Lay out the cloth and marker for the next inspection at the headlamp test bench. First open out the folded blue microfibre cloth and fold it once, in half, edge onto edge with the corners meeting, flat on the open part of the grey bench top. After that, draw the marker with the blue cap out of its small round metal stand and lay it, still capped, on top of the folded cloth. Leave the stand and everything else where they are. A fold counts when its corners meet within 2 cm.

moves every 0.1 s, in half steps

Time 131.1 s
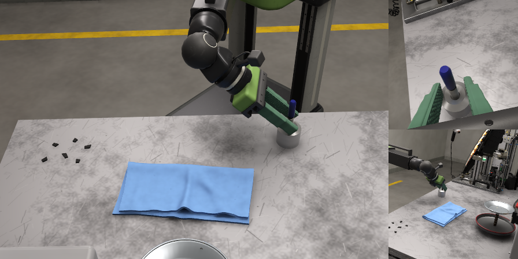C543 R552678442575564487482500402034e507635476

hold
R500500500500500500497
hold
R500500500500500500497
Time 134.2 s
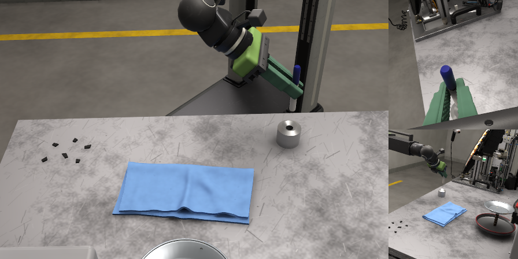C543 R552655442576563487482500402013e506613476

R500468500
R500484500
hold
hold
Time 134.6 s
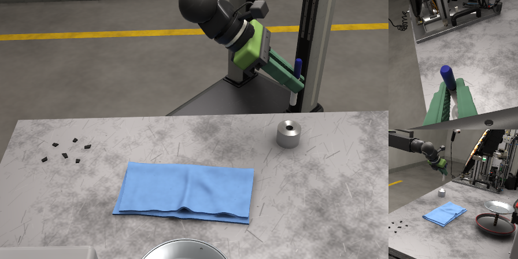C543 R552652442575564487482500402013e507609476

R488510493494502506500
R476522485490504515500
R461534476484506525500
R450542470480508532500
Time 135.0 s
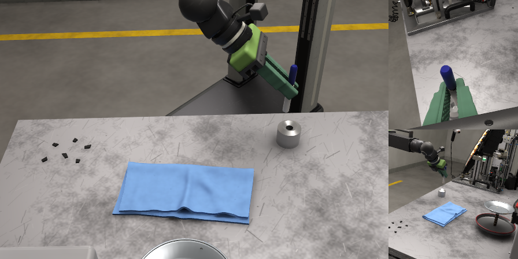C543 R548656440569570481481493402013e507609477

R442546464477508538500
R439544462477508542500
R436542463479508543500
R434538462480506544500
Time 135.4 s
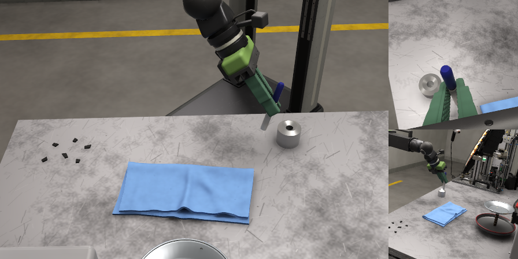C543 R540662435554579471480478404013e508609479

R432536463484506546500
R430532462486506547500
R430528462490506547500
R430524462492504548500
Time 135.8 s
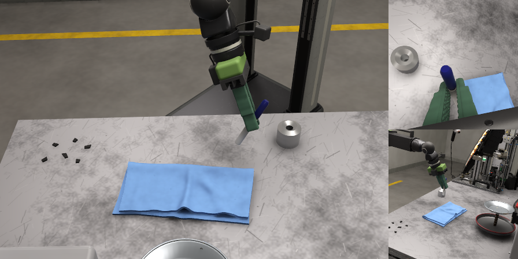C543 R527668428528588462485465407013e511609478

R430520462495504547500
R429514463496504548500
R428512465501504548500
R428508465505504549500
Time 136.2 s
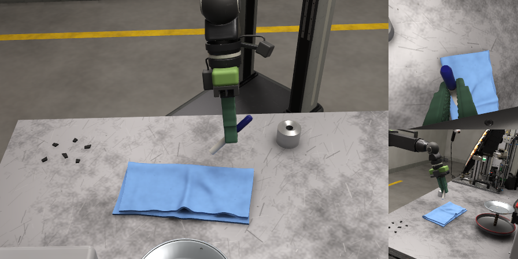C543 R515671422504592461493461408013e515609474

R428504465508504548500
R430500466511504547500
R430494469514504546500
R432488470516504545500
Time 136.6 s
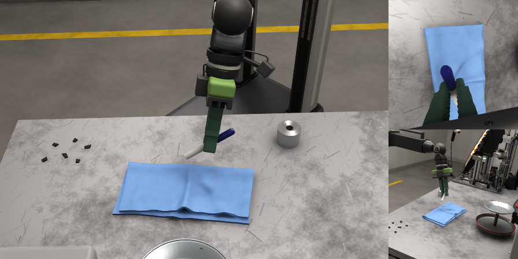C543 R505671417482592466500466406013e520609465

R434484471519504545500
R434480471522504544500
R435476473524506543500
R436472474525506541500
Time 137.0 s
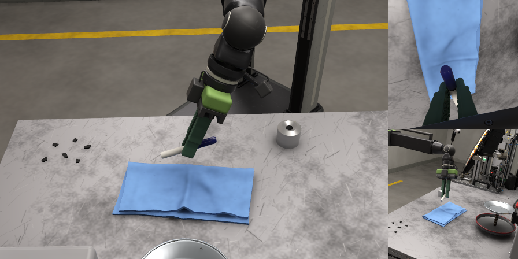C543 R493668412457588479506480402013e523609453

R440466476526506539500
R444462476527506538500
R453464481523506533500
R463468484520504527500
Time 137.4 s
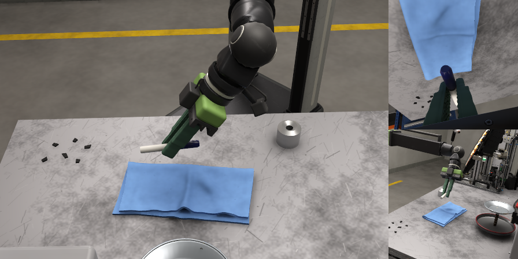C543 R484662409440580493505495400013e526609439

R475478491
hold
hold
hold
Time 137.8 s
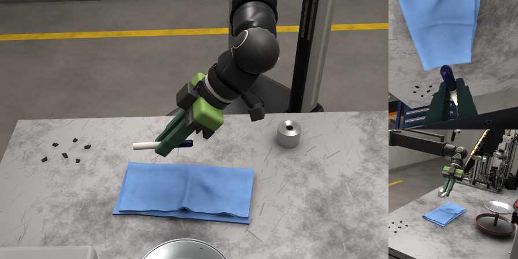C543 R482660408436577497505499400013e526609435

hold
hold
R500508500e501510498
R500524500e501524498
R500542500e499540497
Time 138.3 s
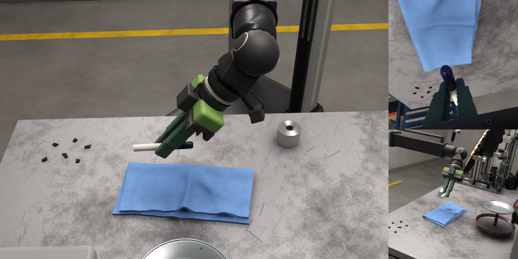C543 R482661408436577497505499400013e526610435

R500560500e495552497
R500570500e493558496
R500570500e495558497
R500568500e496560495
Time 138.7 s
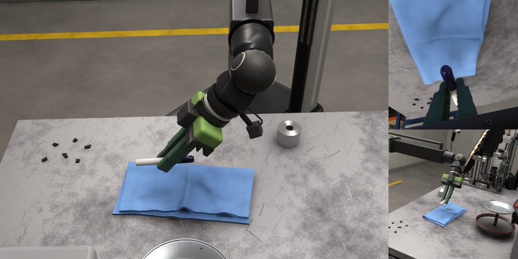C543 R482672408437578497505499400013e526619435

R500566500e497560496
R500566500e499560497
R500562500e502560496
R500550500e506558497
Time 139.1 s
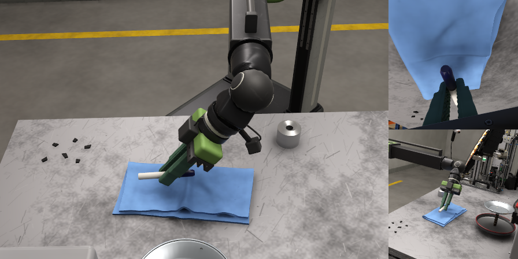C543 R482682408437578497505499400013e526629435

R500532500e506538497
hold
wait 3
R500502500
hold
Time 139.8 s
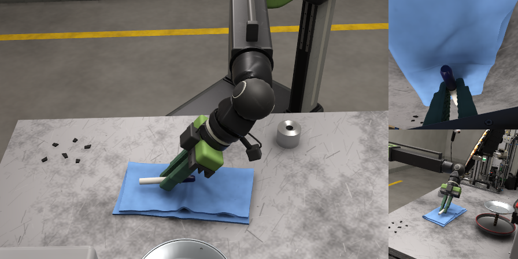C543 R482685408436577497505499400013e526634435

R500506500e501506498
R500508500e502510496
R500510500e502512496
R500510500e501512498
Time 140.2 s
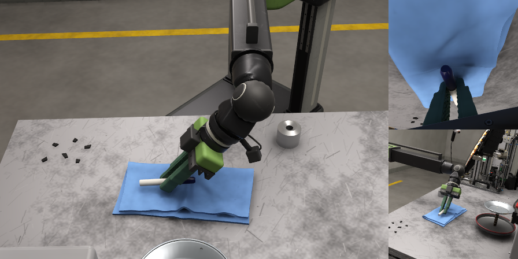C543 R482686408436577497505499400013e526635435

R500508500e499510497
R500508500e499508497
hold
hold
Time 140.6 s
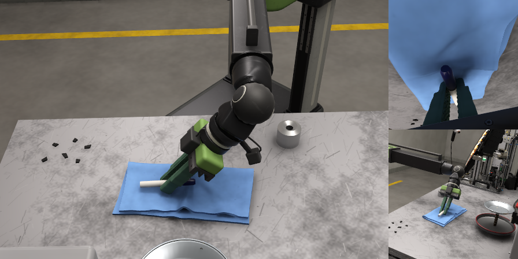C543 R482688408436577497505499400013e526636435

hold
R498500499500500500517
hold
hold
R500500500
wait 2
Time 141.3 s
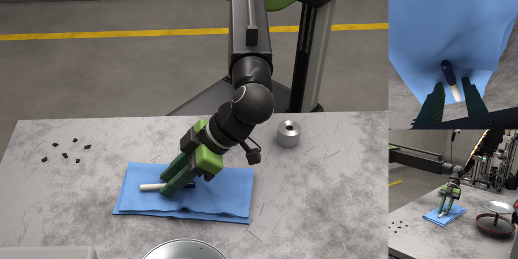C543 R482688408436577497505499400029e526636435

hold
hold
R500498500
R500490500e499490497
R500476500e499476497
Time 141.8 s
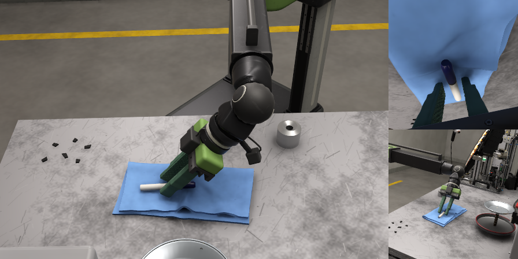C543 R482687408436577497505499400030e526636435

R500458500e501460498
R500442500e504448497
R500428500e508442498
R500428500e508442498
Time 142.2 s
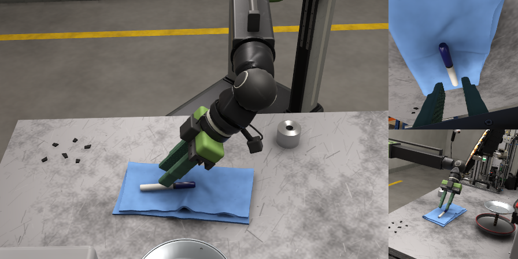C543 R482678408435576496505499400030e527628435

R500428500e505440498
R498430499e504440497
R498432499e502440496
R500434500e501440498
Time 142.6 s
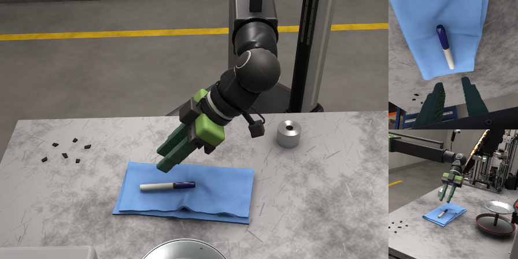C543 R482668408434575496505499400030e527618435

R500436500e501440498
R500436500e501440498
R500440500e497440496
R500450500e495444497
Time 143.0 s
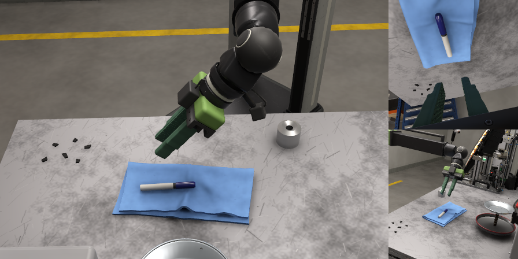C543 R482659408435576496505499400030e527608435

R500468500e495462497
hold
hold
hold
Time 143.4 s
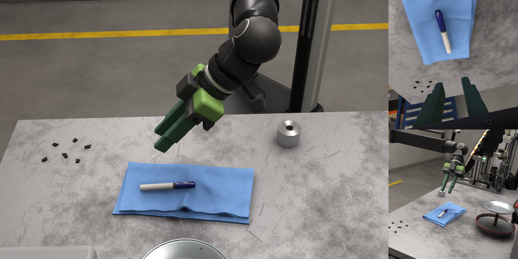C543 R482655408436577497505499400030e526604435

hold
hold
hold
hold
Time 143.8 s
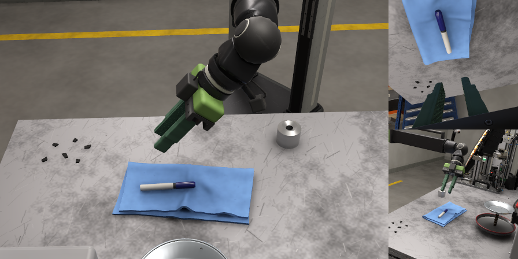C543 R482655408436577497505499400030e526604435

hold
hold
hold
hold
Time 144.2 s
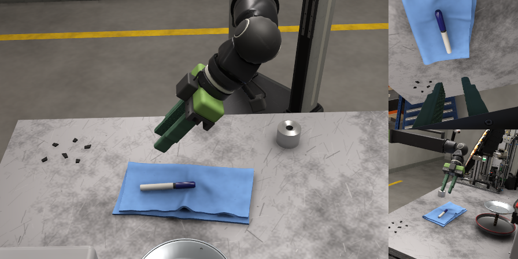C543 R482655408436577497505499400030e526604435

done
